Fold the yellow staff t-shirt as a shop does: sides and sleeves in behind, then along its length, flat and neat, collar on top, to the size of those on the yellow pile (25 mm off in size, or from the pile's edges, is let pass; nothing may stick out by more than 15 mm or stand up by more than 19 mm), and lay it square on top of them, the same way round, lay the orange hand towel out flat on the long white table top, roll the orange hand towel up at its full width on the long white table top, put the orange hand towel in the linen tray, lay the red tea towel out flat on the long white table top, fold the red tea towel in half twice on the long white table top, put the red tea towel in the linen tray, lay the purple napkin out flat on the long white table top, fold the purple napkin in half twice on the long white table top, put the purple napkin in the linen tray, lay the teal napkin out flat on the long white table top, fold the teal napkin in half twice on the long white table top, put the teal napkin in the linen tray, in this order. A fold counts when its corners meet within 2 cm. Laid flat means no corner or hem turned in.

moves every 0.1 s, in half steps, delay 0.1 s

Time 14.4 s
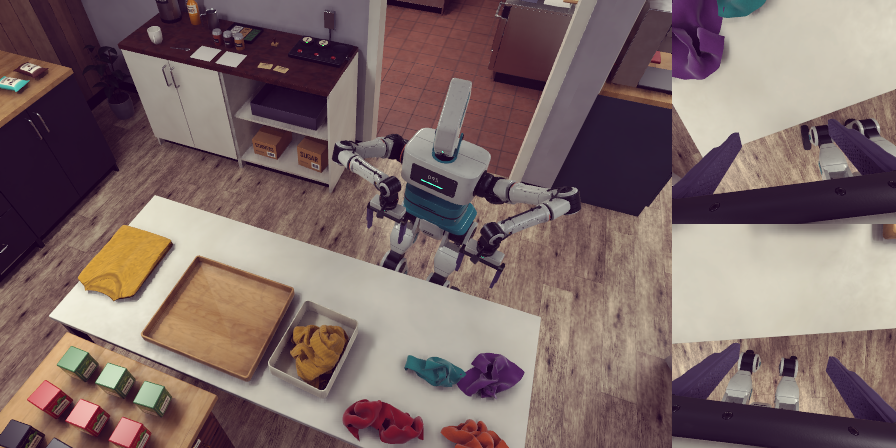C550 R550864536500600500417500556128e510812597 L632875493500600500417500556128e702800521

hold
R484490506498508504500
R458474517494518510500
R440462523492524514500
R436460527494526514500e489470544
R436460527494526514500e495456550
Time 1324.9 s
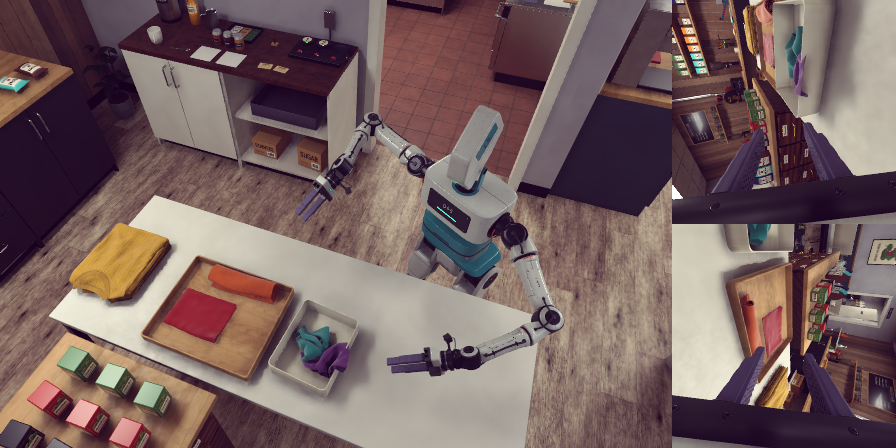C550 R465859557434542438470409471057e544830667 L545885409405530505530595498058e677856435

R500500498 L502500498 B501500491
B500500496
hold
hold
hold
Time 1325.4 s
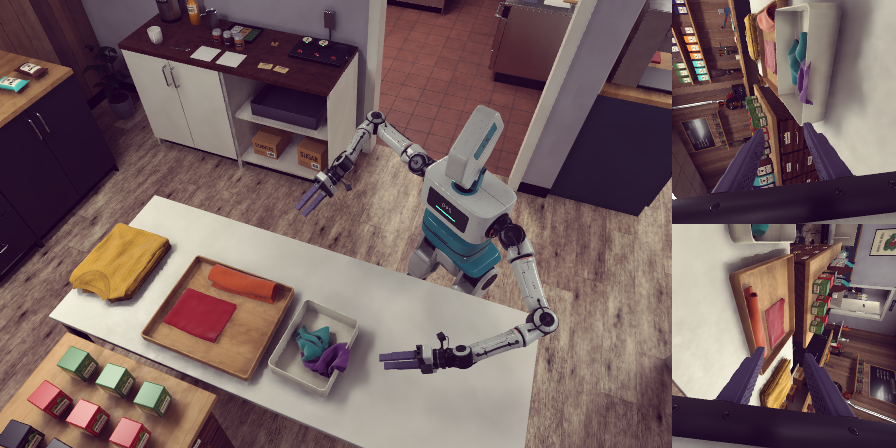C550 R465859561432542439469409472057e545830668 L542885411405530507530595498058e675856434

hold
hold
L478528508510498502497
L454556517522498504495e454556513
L446568523526498504505e444574521
L448566521526496504500e444568525
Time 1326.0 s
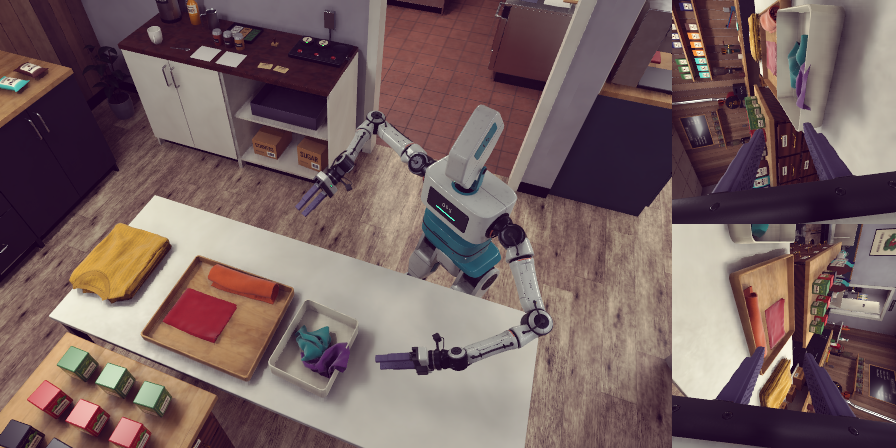C550 R464859561432542439469409472057e545830668 L536893414404528510529595508053e667866437

L448564521524496504497e440564529
L448560521524496504500e439558533
L452546517518498502500e442540529
L456526507512498500500
L460518503510498500500
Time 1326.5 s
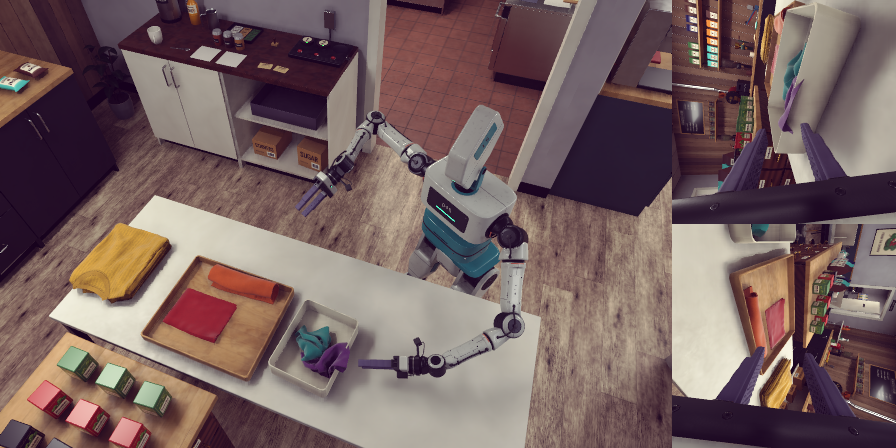C550 R464859561432542439469409472057e545830668 L522908419404523513526592528050e650878444

L460516505508498502500
L462512505
L466504507
L468500507
L470500507
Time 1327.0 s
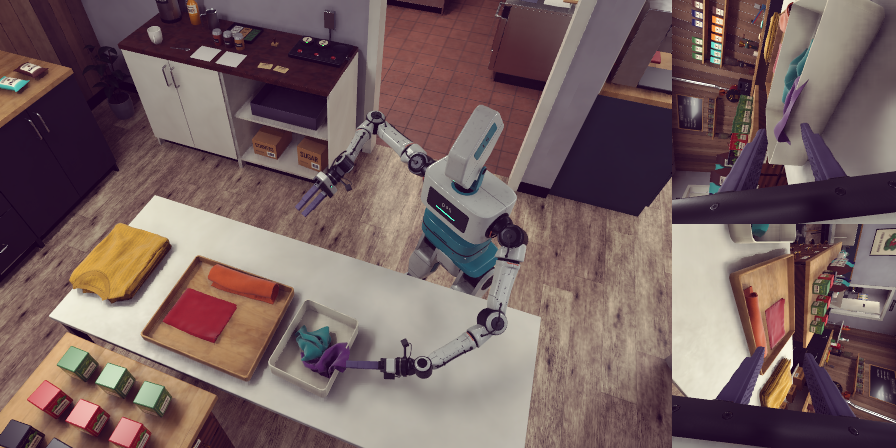C550 R464859561432542439469409472057e545830668 L512911421403522513525591533050e639880449

L480500502
hold
hold
hold
L500500500
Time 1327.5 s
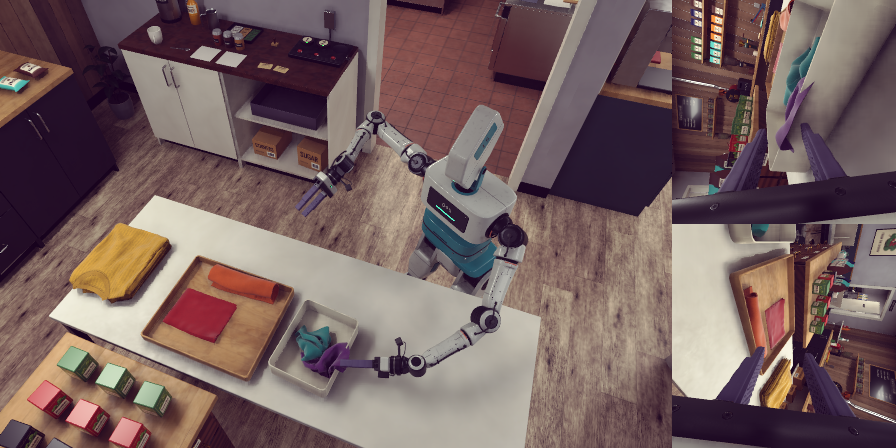C550 R464859561432542439469409472057e545830668 L508911421403522513525591533050e636879449

hold
L498500496
L496502490
L494504486
L492504486
L492504488
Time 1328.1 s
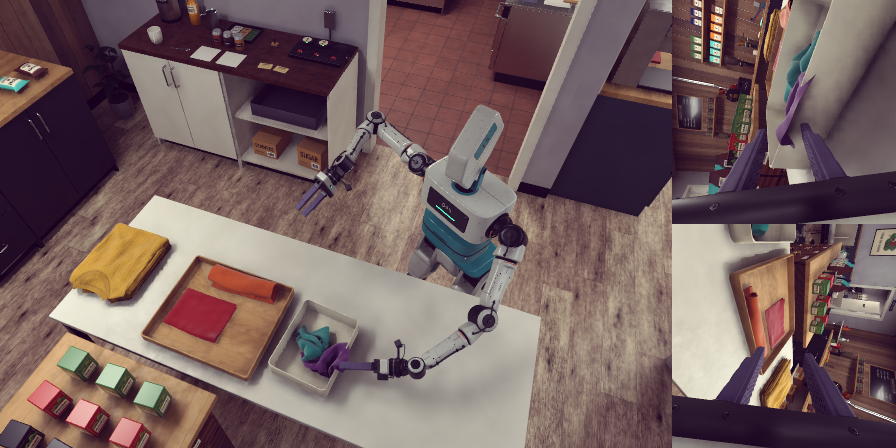C550 R464859561432542439469409472057e545830668 L507911419403522513525591533050e632878450

L494500486
L492496486
L492496486
L494494490
L498492492
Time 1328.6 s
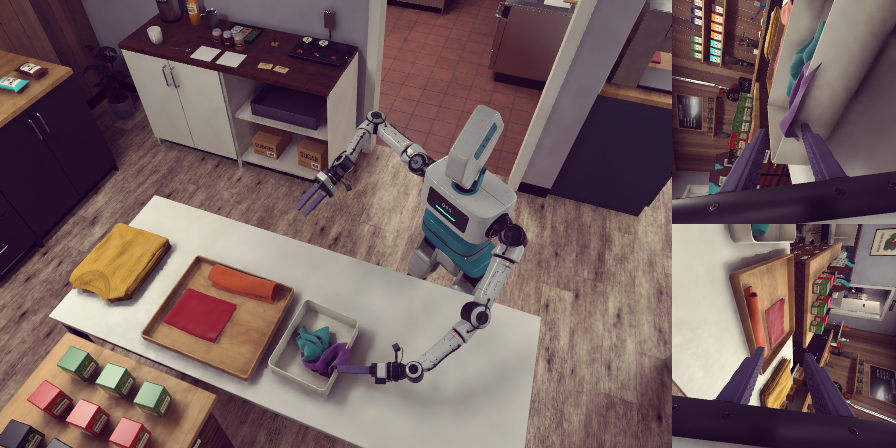C550 R464859561432542439469409472057e545830668 L505911415403522513525591533050e626875452

L498488494
L498486496
L498486496
L498488496
L498488496502500500503
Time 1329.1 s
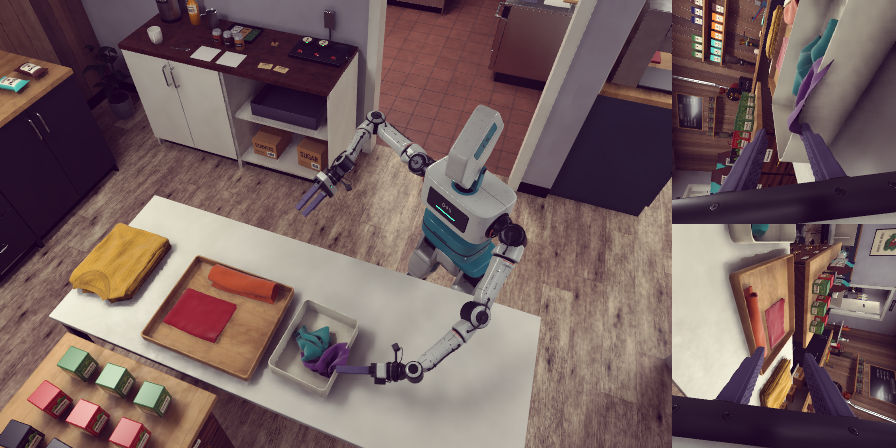C550 R464859561432542439469409472057e545830668 L504907414403522513525591533050e626873451

L498488496
L498490498
L500496500500500500495
hold
hold
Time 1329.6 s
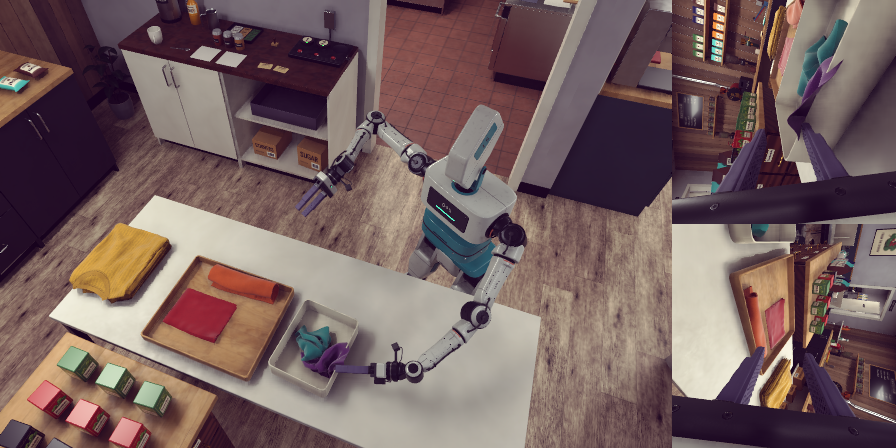C550 R464859561432542439469409472057e545830668 L504905414403522513525591534053e626872450

L500500500500500500505
hold
hold
L502504504500500500491
L504506508500500500482
L504510510
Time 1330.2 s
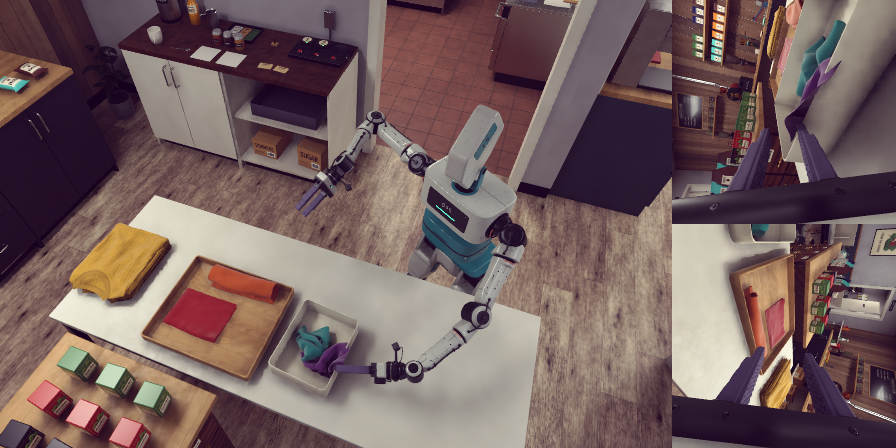C550 R464859561432542439469409472057e545830668 L505906415403522513525591534030e627873450

L502510508500500500491
L502510508
L502506508500500500491
L504508508
L504510508500500500496
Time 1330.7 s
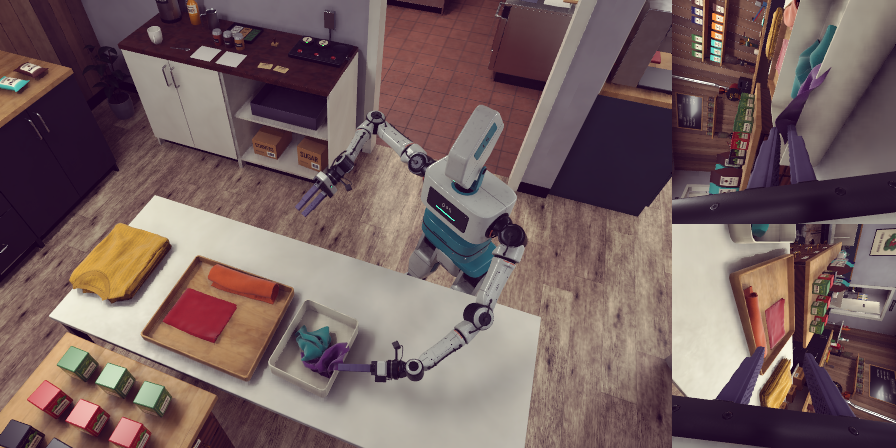C550 R464859561432542439469409472057e545830668 L505908417403522513525591534012e629876450

L502508506
L502504502500500500495
L502504504
L502506502
L500504502
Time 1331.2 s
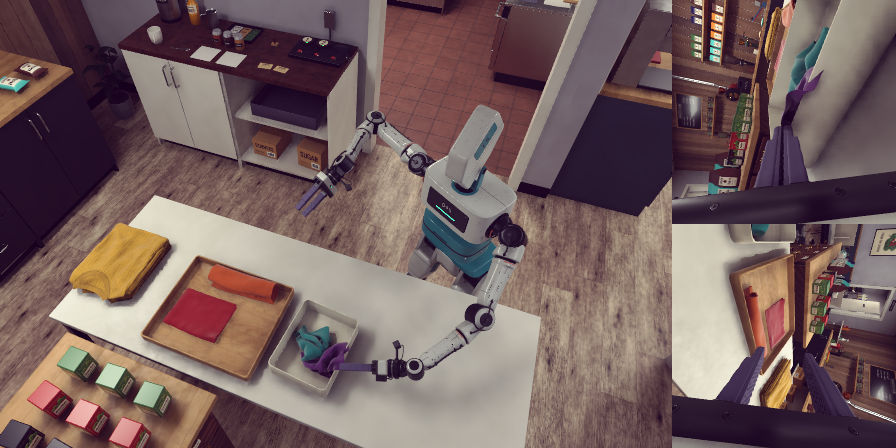C550 R465859561432542439469409472057e545830668 L506910418403522513525591533002e630877451

hold
hold
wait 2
L498486504e510494490
L496472508e518490484
L496468508
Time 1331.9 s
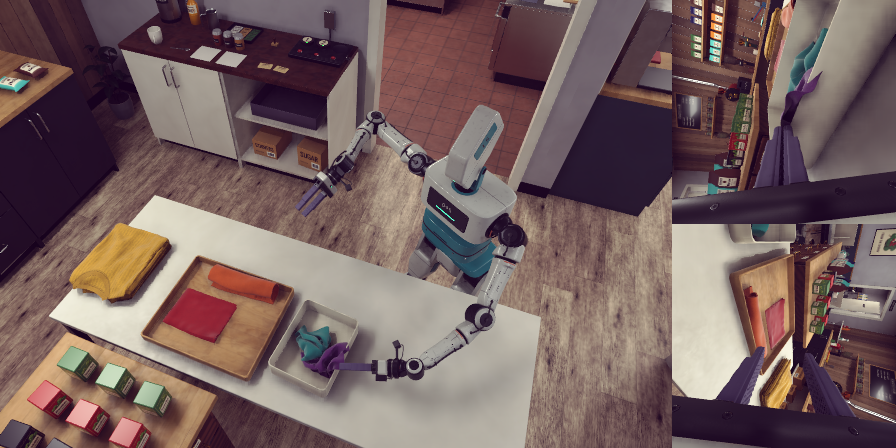C550 R464860561432542439469409472057e545830668 L506908419403522513525591534002e632876449

L496468508
L496468508
L496466508
L496462512498498500500
L496458514496496498500
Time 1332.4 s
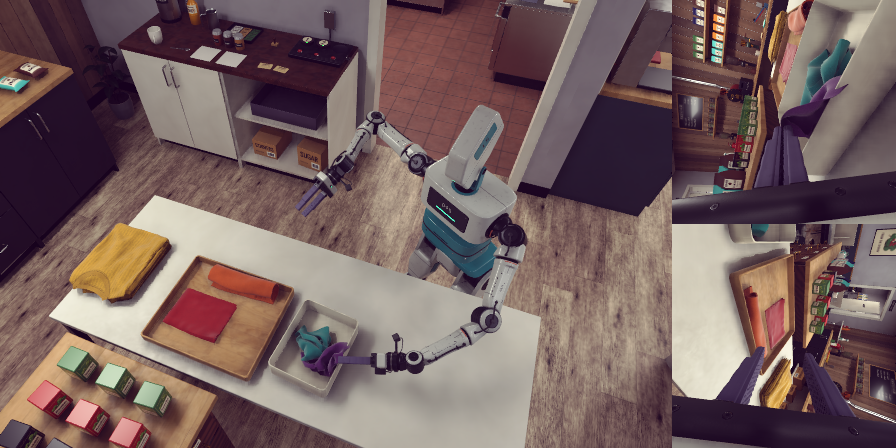C550 R464859561432542439469409472057e545830668 L505899421403522513525591533002e636873445

L494454516496494498500
L494452514498494498500e516458474
L494454514498494500500e512450474
L492452514496494500500e508444474
L492452516496494498500e504436476
